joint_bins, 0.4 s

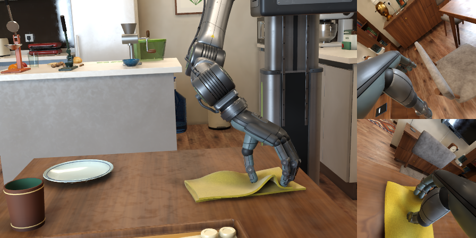R joints 30 20 61 57 -80 -76, 674 -288 26, 1 3 -100, 32 95 3, 50, tips 18 22 149, 25 90 149, 5 89 149, -15 91 145, -33 93 130. L joints 31 12 96 9 -89 10, 728 266 198, 0 0 -100, -100 0 0, 114, tips 18 13 147, 25 -124 148, 5 -124 149, -15 -125 145, -33 -123 122. Torso joints 825. Camera 1608 -524 368, -98 4 -21, 5 100 -4

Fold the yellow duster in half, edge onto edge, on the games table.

131 126 124 127 125 121 172 128 114 127 128 138 128 128 139 128 128 138 129 129 136 128 128 128 128 128 128 128 255 128 128 128 128 128 128 128 128 128 128 128 128 128 128 128 128
